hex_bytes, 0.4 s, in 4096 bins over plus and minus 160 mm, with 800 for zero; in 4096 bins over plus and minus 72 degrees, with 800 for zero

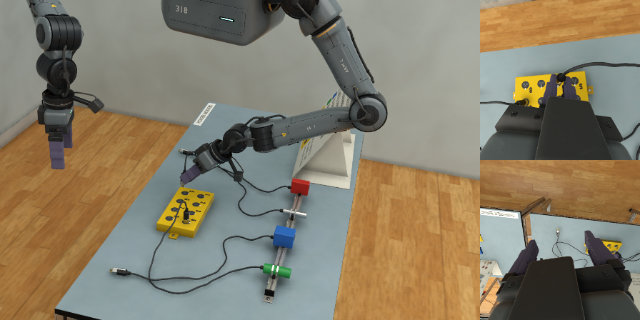R -354 744 1321, 1 100 -1, -6 1 100, 94. L -73 962 1618, -65 75 14, 43 20 88, 15. Base. Camera 1069, 4 48 88, 100 -8 0

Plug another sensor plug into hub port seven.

80080080080080080000069D5E58DE7E87F465DFFF800800800
